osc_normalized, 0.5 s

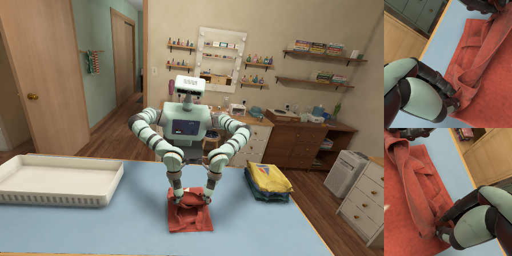R 637 -63 903, -32 -12 -94, 88 34 -35, 0, tips 13 35 103, 16 49 105, 3 48 105. L 637 81 905, -32 12 -94, -88 34 35, 0, tips 14 -36 102, 17 -49 104, 3 -49 104. Base. Camera 1221 -111 1514, -90 13 -41, 9 99 11

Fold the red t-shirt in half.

[0.176, 0.002, -0.182, 0.000, 0.000, 0.000, 1.00, 0.000, 0.000, 0.000, 0.000, 0.000, 0.000, 0.000, 0.000, 0.000, 0.174, 0.000, -0.182, 0.000, 0.000, 0.000, 1.00, 0.000, 0.000, 0.000, 0.000, 0.000, 0.000, 0.000, 0.000, 0.000, 0.000, 0.000, 0.000]
